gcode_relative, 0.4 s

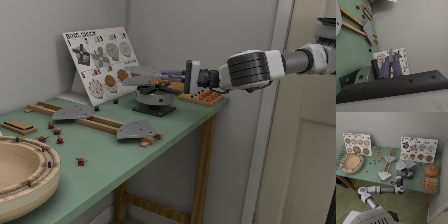R 759 82 170, 93 37 -2, 1 2 100, 8. Base. Camera 202 1230 468, 40 -86 -32, -89 -44 8

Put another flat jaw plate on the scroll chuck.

G91 G1 X0.1 Y0.8 Z-6.6 A0.5 B-0.6 C0.1 S0.0
